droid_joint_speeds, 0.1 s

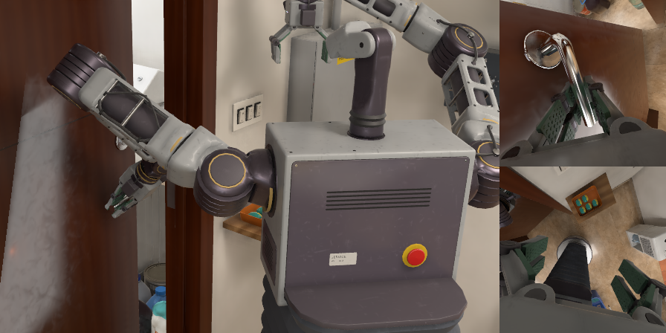R joints 119 14 -78 75 -66 114 -111, 507 14 536, 0 0 -100, 0 -100 0, 112. L joints -44 132 16 114 58 -59 33, 590 463 131, 42 50 -76, -44 -62 -65, 17. Torso joints 405. Camera -1156 426 923, 92 -16 -36, -16 -99 4

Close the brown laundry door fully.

[0.00, -0.03, -0.01, -0.03, -0.01, 0.00, -0.01, 0.00, 0.16, -0.06, -0.06, 0.45, -0.21, -0.08, 0.12, 0.93, 0.000]
